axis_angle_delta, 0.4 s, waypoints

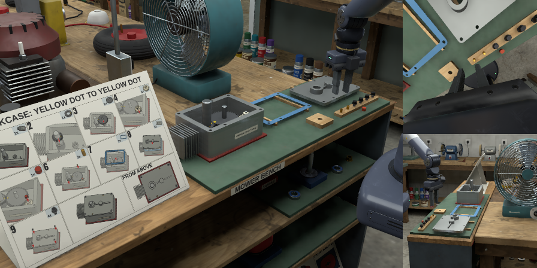R 373 -258 102, 1 0 -100, -54 -84 -1, 27. Base. Camera -48 1046 653, 52 -71 -48, -81 -59 0

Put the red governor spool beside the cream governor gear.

position: -4.5 -7.0 -2.6; rotation: -0.01 0.01 1.00 16.0
base: 0.0 0.0 0.0
